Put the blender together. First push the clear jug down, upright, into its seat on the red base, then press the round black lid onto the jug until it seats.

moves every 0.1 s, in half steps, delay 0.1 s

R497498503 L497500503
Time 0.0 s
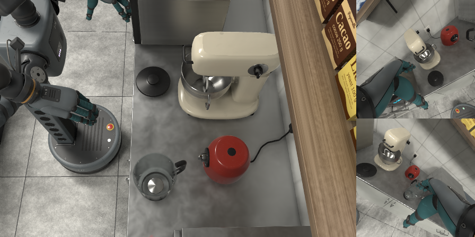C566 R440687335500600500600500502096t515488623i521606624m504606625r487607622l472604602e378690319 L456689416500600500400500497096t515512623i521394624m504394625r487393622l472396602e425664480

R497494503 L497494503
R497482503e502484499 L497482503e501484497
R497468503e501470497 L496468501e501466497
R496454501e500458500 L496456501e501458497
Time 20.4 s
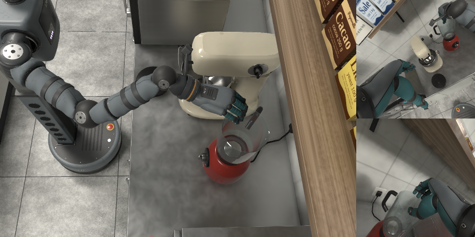C566 R548693342553585492580447472040t515517625i521578627m504566622r488569620l472573609e446701340 L456664416500600500400500497096t515512623i521394624m504394625r487393622l472396602e425638480

R497498503t500474497i495523496m502484461r502474454l506467462
Ri497514497m501495476r501489462l501483460
Rm501498490r501498479l502496475
Rm500499494l501500491
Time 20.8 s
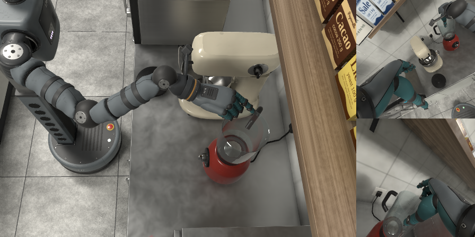C566 R548693342553585492580447472070t515489623i516605624m506544579r490540571l478538567e446701340 L456664416500600500400500497096t515512623i521394624m504394625r487393622l472396602e425638480

Rl501500498
Rr500500498l501500498
hold
Rl500500498
hold
Rl500500499
Rl500500499
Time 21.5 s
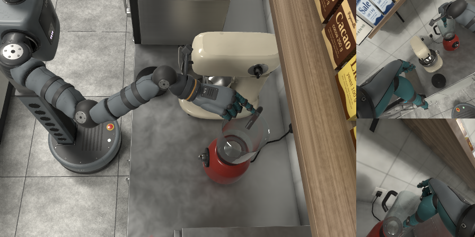C566 R548693342553585492580447472072t515488623i515606624m506543575r490540566l479538560e446701340 L456664416500600500400500497096t515512623i521394624m504394625r487393622l472396602e425638480

hold
Rl500501499
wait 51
R476498511504500501500t500504502i499494502
R453500517509498501500t500512502i499488502
R432502522514496504500t500517501
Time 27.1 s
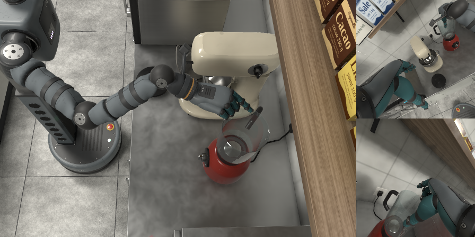C566 R545693343553585494580448471069t515489623i515603625m506543575r490540566l479539560e445701339 L456664417500600500400500497096t515512623i521394624m504394625r487393622l472396602e425638480

R415502530519496506500t500512500i500489500e464512460
R405506536524496508500i500497500
R402514541527496510500i500497500
R408526546527496510500t500500498i500498500
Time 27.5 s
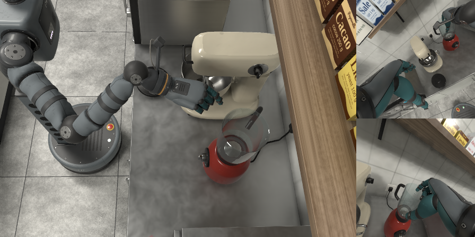C566 R524695352549586511583457465048t515504625i515591626m506543575r490540566l479539560e434706328 L455664416500600500400500497096t515512623i521394624m504394625r487393622l472396602e425638480

R416540551527494510500t500502501i501490500m500500499l500500499
R427554556527494510500t500501500i500500499l501500500
R435564557527496510500t500506500i500497500
R444572558527496510500t500500499i500504500
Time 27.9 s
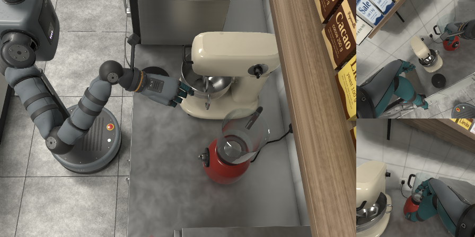C566 R510705362544585527586467461044t515506625i515586625m506543574r490540566l479539559e427711323 L456664416500600500400500497096t515512623i521394624m504394625r487393622l472396602e425638480

R451578560527494510500
R456578560526494508500i500502500
R458578560524496506500t500499500
R460578561522496507500e473534503
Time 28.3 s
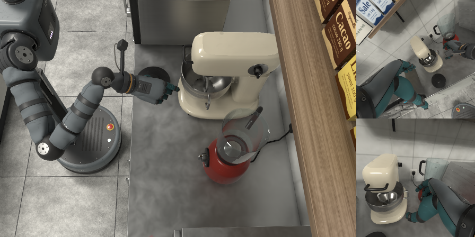C566 R500721376539580545589480459045t515505624i515588626m506543574r490540566l479539559e418718321 L456664416500600500400500497096t515512623i521394624m504394625r487393622l472396602e425638480

R462578567522496507500
R466574572517496505500
R471572574514496504500
R476570576512498504500
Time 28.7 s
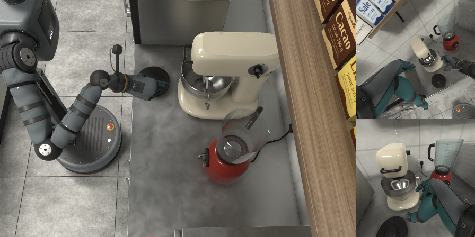C566 R492738391534574557591490459045t515505624i515588626m506543574r490540566l479539559e413728324 L456664416500600500400500497096t515512623i521394624m504394625r487393622l472396602e425638480

R478570582510498503500
R481568583507498502500
R484568580505500502500e499556562
R486574569504500501500m500500501e491546552
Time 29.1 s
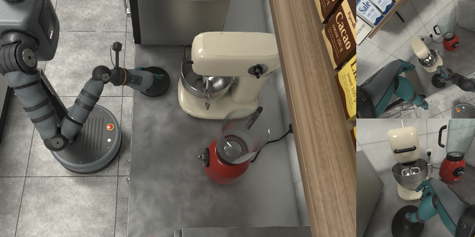C566 R489754409532571563591495460045t515505624i515588626m506543574r490540566l479539559e413743336 L456664417500600500400500497096t515512623i521394624m504394625r487393622l472396602e425638479

R489578553504500501500
R492572531
R495558510
R496534501
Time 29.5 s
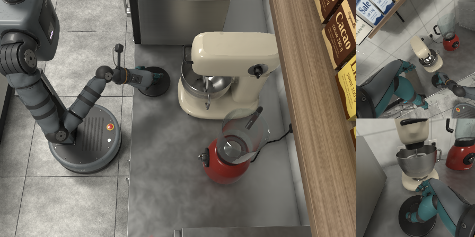C566 R487771418532569565591496460045t515505624i515588626m506543575r490540566l479539559e408752345 L456664417500600500400500497096t515512623i521394624m504394625r487393622l472396602e425639479

R498510501
hold
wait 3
R498498501
R500498500
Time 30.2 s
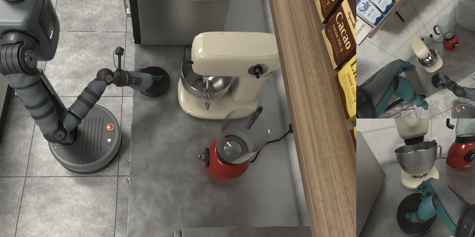C566 R487772418532569565591496460045t515505624i515588626m506543575r490540566l479539559e407752346 L456664417500600500400500497096t515512623i521394624m504394625r487393622l472396602e425639479

hold
hold
hold
R496516501
R495532504
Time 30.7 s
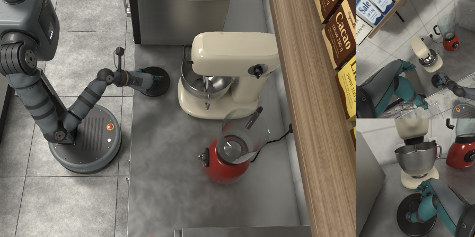C566 R488773418532569565591496460045t515505624i515588626m506543575r490540566l479539559e407752346 L456664417500600500400500497096t515512623i521394624m504394625r487393622l472396602e425639479

R495540504500498500500
R495540504
R496536501
R498530501
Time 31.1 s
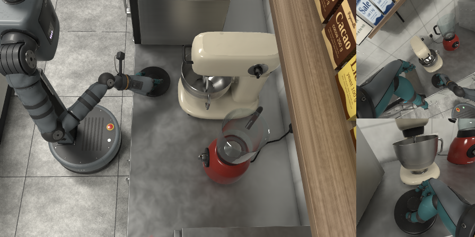C566 R487780419531569565592496460045t515505624i515588626m506543575r490540566l479539559e404754347 L456664417500600500400500497096t515512623i521394624m504394625r487393622l472396602e425639479

R498516501e503500501
hold
hold
hold
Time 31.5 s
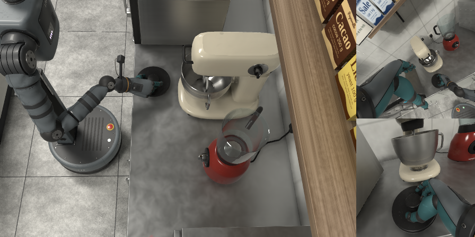C566 R487784419531569565592496460045t517506624i515588626m506543575r490540566l479539559e404754347 L456664416500600500400500497096t515512623i521394624m504394625r487393622l472396602e425639479

Rt498506500i500495500
Rt498511500i500490500
Rt498512500i500489500
Rt498511500i500489500
Rt498509500i500501500
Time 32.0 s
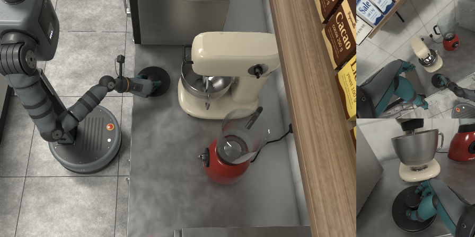C566 R487784419531569565592497460033t517513624i515580626m506543575r490540566l479539559e404754347 L456664417500600500400500497096t515512623i521394624m504394625r487393622l472396602e425639479

Rt498498500i500499500
Rt498505499i501491499m500500498r500501499l500500499
Rt499512498i502480497m500500497r500500497l500500497
Rt499519496i502476495m500500497
Rt499519496i502479495m500500497r500500497l501500497
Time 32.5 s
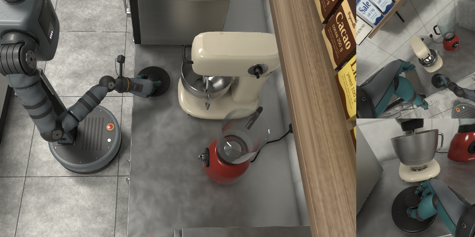C566 R487784418531569565592496460028t517516624i515577626m506543572r490540564l479539558e404754347 L456664417500600500400500497096t515512623i521394624m504394625r487393622l472396602e425639479

Rt499523495i503477495m500500497r500500497l501500498
Rm500500497r500500497l500500498
Rt499522496m500500497r500500497l500500498
hold
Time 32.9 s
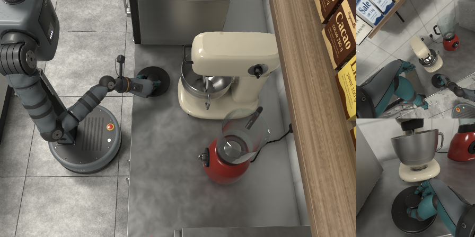C566 R487784419531569565592496460028t517517624i515576625m506543568r490540560l479539554e404754347 L456664417500600500400500497096t515512623i521394624m504394625r487393622l472396602e425639479

Rm500500497r500501497l500501498
hold
Rm500500497l500501498
hold
Rm500501498r499501499l500501499
R499490503
R498470501
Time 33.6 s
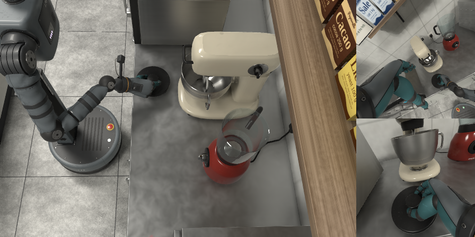C566 R487784419531569565592497460028t517517624i515576625m506544564r490541557l478541552e404754347 L456664417500600500400500497096t515512623i521394624m504394625r487393622l472396602e425639479

R501446496m500501499r500502499
R500428483500502500500t502523495
R502420465500504500500
R504422446500506500500e517460452
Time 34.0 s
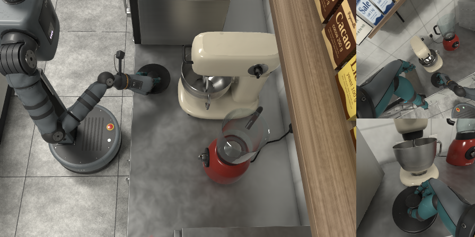C566 R487772416531570565591497459029t515517624i515576625m506545562r490543556l478542551e407750342 L456664417500600500400500497096t515512623i521394624m504394625r487393622l472396602e425639479

R506426432500508500500e511452443
R506424428500508500500t503522495e507448442
R505426430500506500500e503444444
R507426432499506498500e502440446
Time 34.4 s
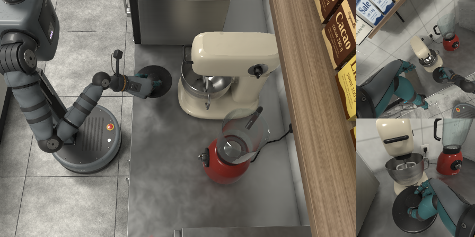C566 R488758402535570563589497455029t515517624i515576625m506545562r490543556l478542551e408742333 L456664416500600500400500497096t515512623i521394624m504394625r487393622l472396602e425638479

R510426433500508500500e502438453
R511424435500510500500e500438460
R516422437500512500500e503442467
R519420440500514500500t503522495e508448476
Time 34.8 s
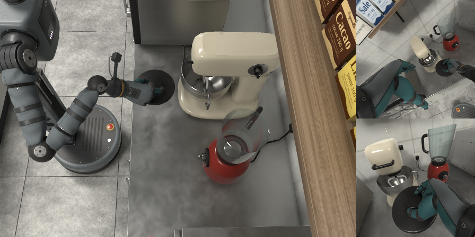C566 R491739385539570560586497448029t516517624i515576625m506545562r490543556l478542551e408725320 L456664416500600500400500497096t515512623i521394624m504394625r487393622l472396602e425639480

R522420443499514498500e514454486
R525418446499516498500
R529416449500518500500
R531418451500518500500
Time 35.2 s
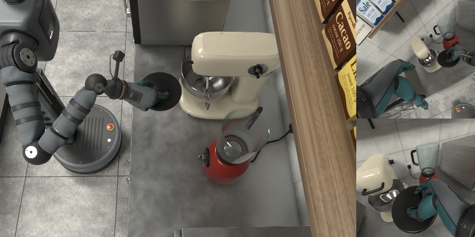C566 R496724373545569556580496440029t517517624i515576625m506545562r490543556l478542551e410718318 L456664416500600500400500497096t515512623i521394624m504394625r487393622l472396602e425638480

R532418453500518500500
R532418453500518500500
R534418454499520498500
R541420454499522498500
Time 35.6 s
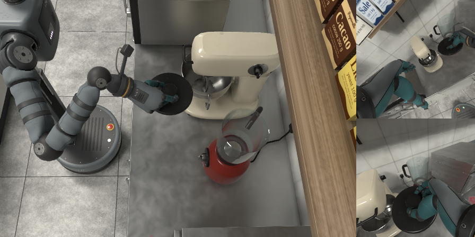C566 R504706361552570550571497430029t517517624i515576625m506545562r490543556l478542551e420714320 L456664416500600500400500497096t515512623i521394624m504394625r487393622l472396602e425638480

R549432459499528498500
R557448465497532499500
R563464473499534498500
R563480480499536498500
